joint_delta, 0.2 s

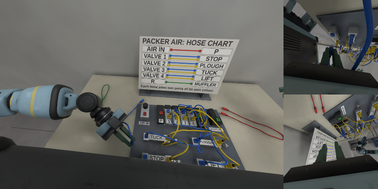R joints 102 84 -70 75 134 -88 -77, 464 -519 252, 26 70 -67, -94 34 0, 25. L joints 102 54 -101 130 128 -44 -69, 269 60 130, -43 -74 -51, 87 -49 -4, 12. Torso joints 436. Base. Head 5 50. Camera 175 7 523, 64 6 -76, 9 -100 0

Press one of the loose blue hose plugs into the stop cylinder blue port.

R501500501500501500500500 L489447467504447562530488 B500500500
